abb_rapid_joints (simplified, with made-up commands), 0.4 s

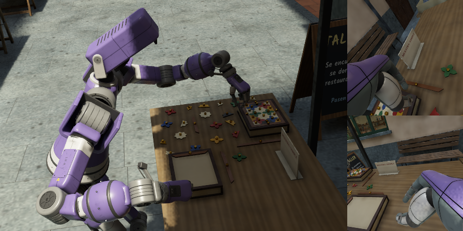R joints 162 125 -129 116 -70 70 -172, 335 -346 212, -5 71 -71, 100 6 0, 15, tips 15 26 124, 15 68 125, 6 44 74, -10 40 66. L joints 70 43 -30 86 66 -79 -15, 582 247 177, 0 0 -100, -80 60 0, 6, tips 16 -31 123, 16 -61 124, 7 -43 73, -10 -40 65. Torso joints 475. Base. Camera 438 -1413 1135, -8 85 -51, 100 4 -9
T_ROB_R: MoveAbsJ [162.4,125.3,-129.2,115.8,-70.1,69.9,-172.0], v10, fine, tool0;
T_ROB_R: g_MoveTo 14.8;
T_ROB_R: Set_thumb [15.1,25.9,124.4];
T_ROB_R: Set_index [15.5,67.7,125.4];
T_ROB_R: Set_middle [6.5,43.7,74.1];
T_ROB_R: Set_ring [-10.0,40.2,65.7];
T_ROB_L: MoveAbsJ [70.3,42.7,-30.0,86.2,66.4,-78.8,-14.9], v10, fine, tool0;
T_ROB_L: g_MoveTo 5.7;
T_ROB_L: Set_thumb [15.5,-31.3,122.7];
T_ROB_L: Set_index [16.1,-60.5,123.6];
T_ROB_L: Set_middle [6.5,-43.4,73.2];
T_ROB_L: Set_ring [-9.9,-40.0,65.3];
Set_torso [474.9];
Set_base [0.0,0.0,0.0];

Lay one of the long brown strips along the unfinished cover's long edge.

T_ROB_R: MoveAbsJ [162.4,125.3,-129.3,115.7,-70.0,69.9,-172.0], v10, fine, tool0;
T_ROB_R: g_MoveTo 14.4;
T_ROB_R: Set_thumb [14.8,25.8,124.4];
T_ROB_R: Set_index [15.3,68.1,125.3];
T_ROB_R: Set_middle [6.4,43.8,74.3];
T_ROB_R: Set_ring [-9.9,40.3,65.4];
T_ROB_L: MoveAbsJ [76.5,30.3,-34.7,63.4,66.8,-73.4,-33.8], v300, fine, tool0;
T_ROB_L: g_MoveTo 14.3;
T_ROB_L: Set_thumb [15.6,-26.1,124.1];
T_ROB_L: Set_index [15.2,-67.5,125.0];
T_ROB_L: Set_middle [6.4,-43.4,74.5];
T_ROB_L: Set_ring [-10.1,-40.1,65.5];
Set_base [-0.1,0.0,0.0];
